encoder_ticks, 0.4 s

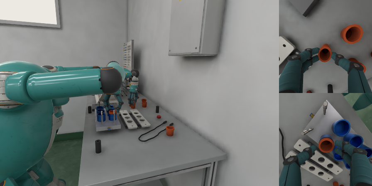R joints 105 40 -68 102 98 -93 -51, 423 -7 113, -2 3 -100, -71 71 3, 48, tips 0 -33 146, 12 32 147, -12 32 147. L joints 97 51 -74 55 -86 90 69, 623 270 53, -3 -1 -100, 72 69 -3, 27, tips 0 22 145, 12 -23 146, -12 -22 146. Torso joints 453. Base. Camera 313 -817 390, 31 93 -22, 95 -31 2
3241,2506,1271,3204,3160,985,1471,48,0,-33,146,12,32,147,-12,32,147,3149,2627,1211,2677,1068,3075,2836,27,0,22,145,12,-23,146,-12,-22,146,453,0,0,2048

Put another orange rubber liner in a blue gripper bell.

3251,2543,1275,3112,3176,962,1351,54,0,-36,146,12,35,147,-12,35,147,3179,2707,1236,2911,1105,3118,3009,29,0,22,144,12,-24,146,-12,-23,146,454,0,0,2048
